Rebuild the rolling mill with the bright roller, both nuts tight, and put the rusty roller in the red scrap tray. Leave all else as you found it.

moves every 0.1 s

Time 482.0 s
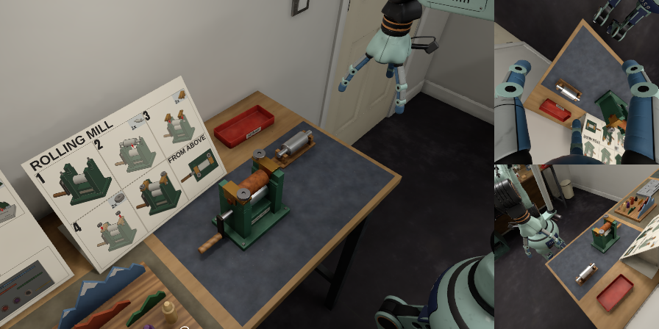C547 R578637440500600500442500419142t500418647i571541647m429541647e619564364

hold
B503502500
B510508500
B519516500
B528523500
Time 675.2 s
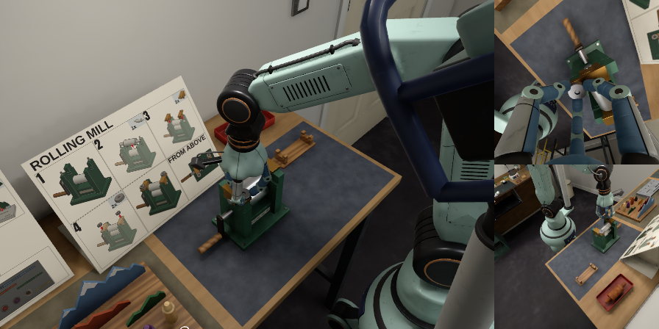C547 R499661379500600500526500597023t500481646i518509646m484511646e575563354

Rt500499500i501501500m499501500
Rt500497500i503502500m497501500
Rt500494500i504503500m495502500
Rt500490500i507506500m491503500
Ri505505500
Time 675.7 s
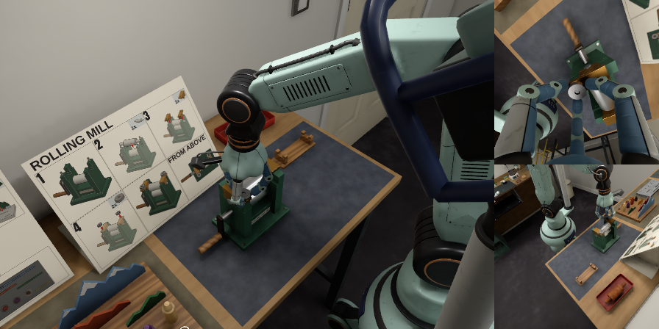C547 R499661379500600500527500596035t500475646i523512646m479514646e575563354

Rt500495500m495501500
R500497500t500499500
R500486500
R501476504500498500500
R506477519500491500500
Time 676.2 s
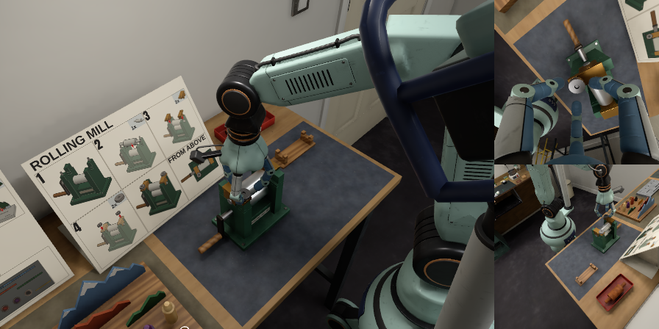C547 R499656379500600500526500597044t500470646i526515646m474515646e577562353

R510484535500484500500
R513493545500478500500
R514498550501475499500
R513501547501476499500
R511506538501480500500
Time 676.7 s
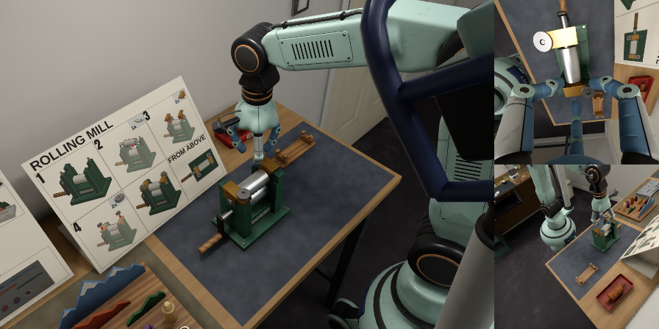C547 R505651400500600499491501600044t500470646i526515646m474515646e575563356

R507515525501488500500
R504521513501495499500
R501520505
R500515501
R500508500
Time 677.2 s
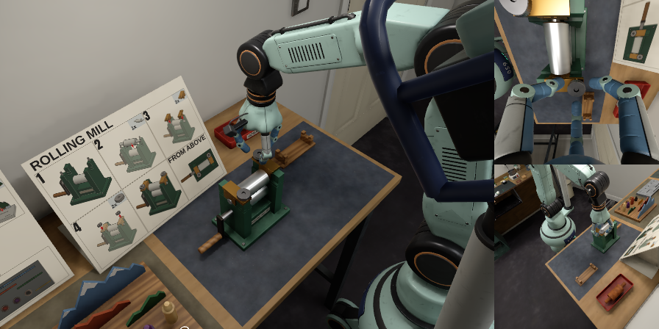C547 R508660410501600499475501597044t500470646i526515646m474515646e571564360

hold
hold
Rt500505500i497498500m503498500
R500500499500501500500
Rt500505500
R500500500500502500500t500505500i497498500m503498500
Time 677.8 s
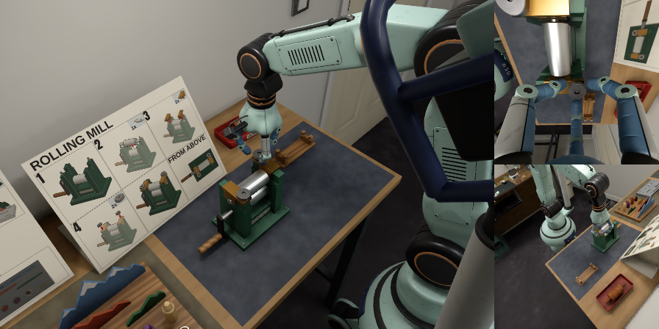C547 R508661410500600500476500597037t500475646i524514646m477513646e571564360

R500500501500503500500t500505500i497498500m503498500
R500500500500505500500t500505500i497498500m503498500
R500500500500510500500t500505500i497498500m503498500
R500500500500515500500t500499500i497498501m503498501
R500500500500519500500i497498501m503498501
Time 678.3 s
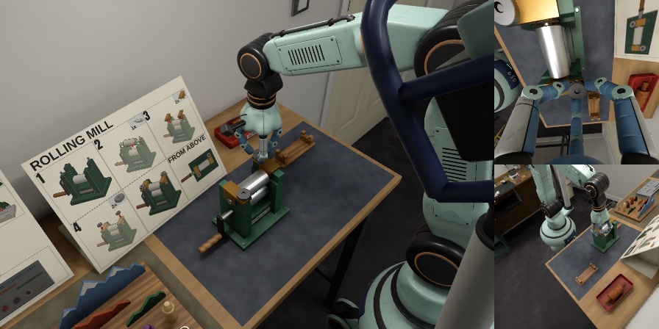C547 R508661410501600500488500599028t500480647i520511646m480511646e571564360

R500500501500520501500i496498500m504498500
R500500500500520501500t500506499i495498498m505497498
R500500500500521500500t500514495i486493493m514492493
R500500500500521500500t500520491i478488487m521487487
R500500500500520500500t500520490i476488485m522485485
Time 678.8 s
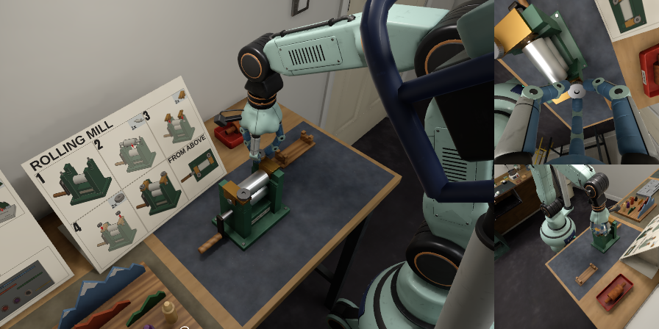C547 R508661410500600500531500595024t500480647i519509646m484511646e571564360

R500500500500520500500
R499499501500521500500m519483486
R499499501500521500500t500519490i474493486m517482487
R500499501500519500500m516480487
R500499501500512500500
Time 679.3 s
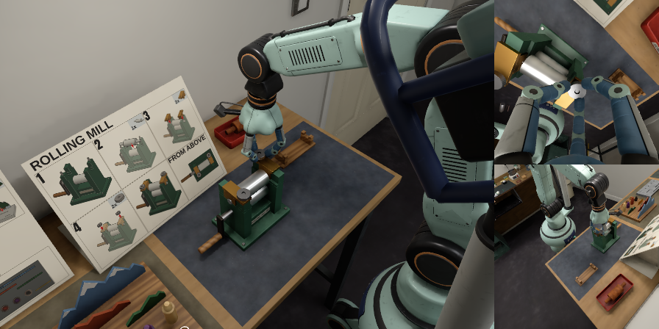C547 R508661410500600500563500577023t500481646i520506646m487513646e571564360

Ri473496486m516479487
hold
Ri473497486m515478487
Rt500515493i480494490m514486490
Rt500505498i492499498m504494498
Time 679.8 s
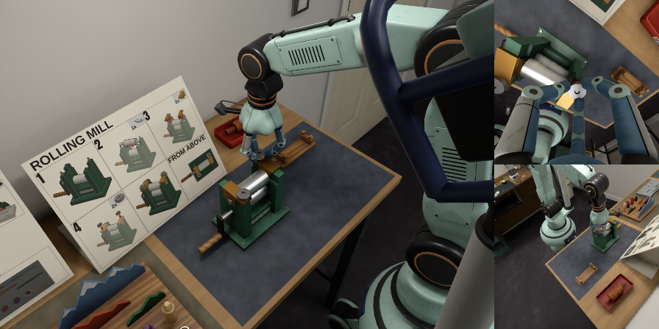C547 R508661410500600499566500575023t500481646i519506646m486513646e571564360

Rt500499500i501500500m499501500
Rt500497500i502502500m497501500
Rt500495500i504503500m496502500
Rt500483499i514512500m483506500
Rt500477499i516514500m479508500
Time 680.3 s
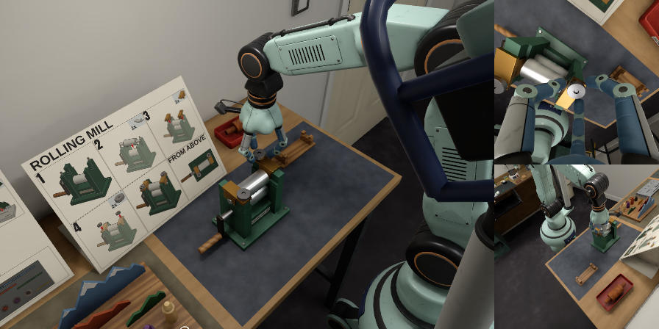C547 R508661410500600500566500575045t500468647i528512646m477518646e571564360

Rt500483499m482506500
Rt500493500i506506500m490503500
hold
R500498500
R500485499i500501500
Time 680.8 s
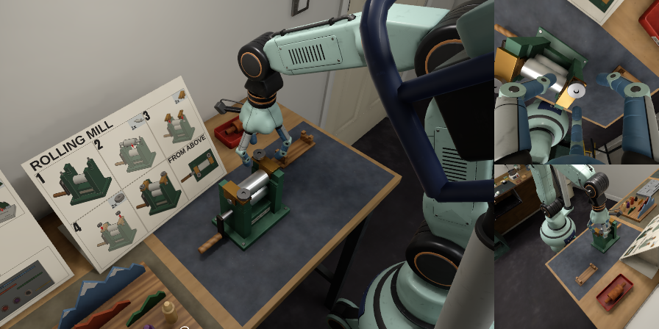C547 R508660410500600500566500575070t500457646i537521646m463522646e571564360

R500470497500498500500
R499463489500489500500
R498464480500478500500
R497472472500464500500
R496480467500454500500
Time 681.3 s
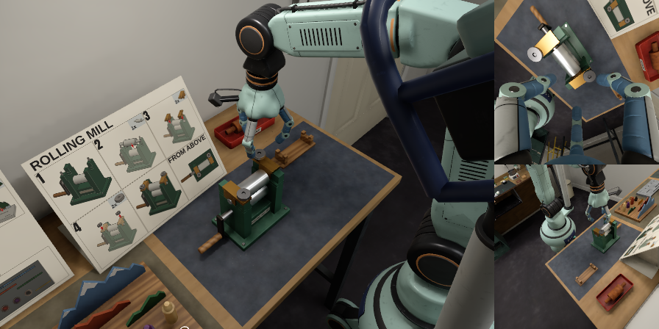C547 R507642400500600500529500596070t500457646i537521646m463522646e578562354

R496485465500450500500
R496487465499450499500
R496487464499449499500
R496487465499450500500
R496487465499451500500
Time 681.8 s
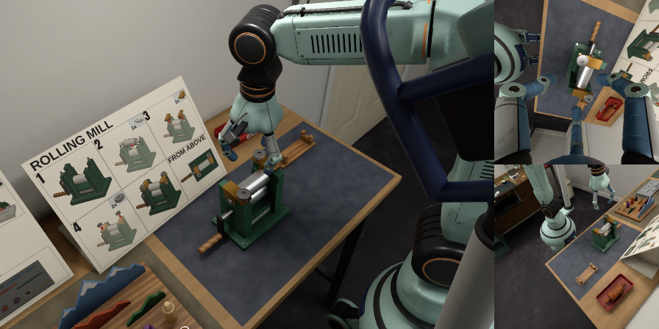C547 R505635380500600500439500579070t500457646i537521646m463522646e585561350

R496489467500454500500
R497491473500461500500
R498493480499472499500
R499496490499485500500
R499499497
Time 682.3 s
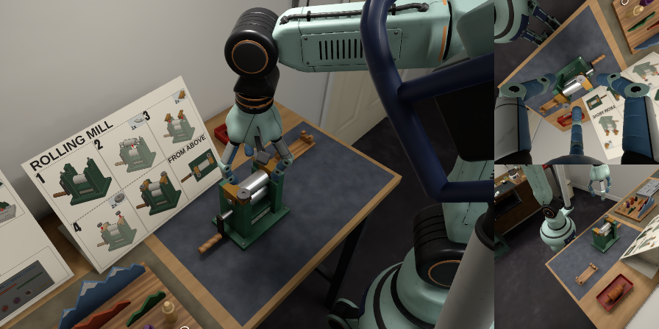C547 R503631370500600500407500537070t500457646i537521646m463522646e588560350

R500500500
hold
hold
hold
hold
